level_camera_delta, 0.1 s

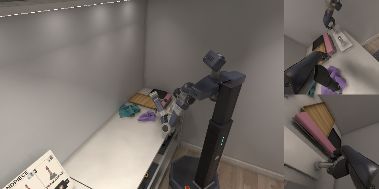R 414 1086 1801, 17 93 32, -85 -2 52, 15, tips 15 30 124, 24 59 125, 6 61 125, -10 43 56, -22 42 51. L 177 1055 1518, -1 100 0, -36 0 -93, 96, tips 15 12 123, 21 -106 124, 4 -106 125, -13 -107 122, -28 -104 102. Base. Camera 1179, 1 51 86, 100 -2 0

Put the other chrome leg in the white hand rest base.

R500503500500500500485t502519494i498490497m500493497r500500500l501499500 L500500500 B500500500
